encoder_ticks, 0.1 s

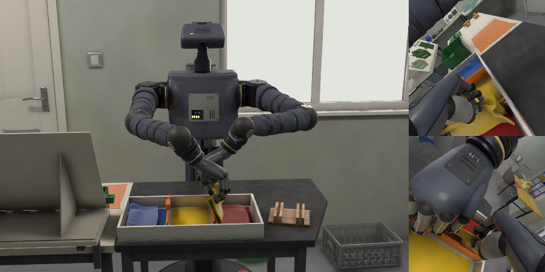R joints 82 6 -74 39 106 -74 -62, 659 7 108, 0 0 -100, 1 100 0, 0, tips 17 45 122, 22 60 126, 4 57 125, -13 52 122, -27 53 109. L joints 82 26 -82 83 105 -63 -40, 546 3 108, 0 0 -100, 1 100 0, 0, tips 17 -45 121, 25 -58 126, 4 -55 125, -13 -51 122, -28 -53 110. Torso joints 682. Base. Camera 2064 -86 661, -97 4 -25, 5 100 -1
2981,2118,1206,2488,3252,1202,1338,0,17,45,122,22,60,126,4,57,125,-13,52,122,-27,53,109,2977,2345,1111,2988,3240,1330,1597,0,17,-45,121,25,-58,126,4,-55,125,-13,-51,122,-28,-53,110,682,0,0,2048

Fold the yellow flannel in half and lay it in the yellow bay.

2974,2138,1208,2505,3249,1201,1335,0,19,69,109,20,39,118,4,49,121,-13,53,122,-27,53,109,2972,2328,1108,2980,3231,1338,1605,0,19,-69,108,20,-38,117,4,-48,122,-13,-51,122,-28,-53,110,682,0,0,2048
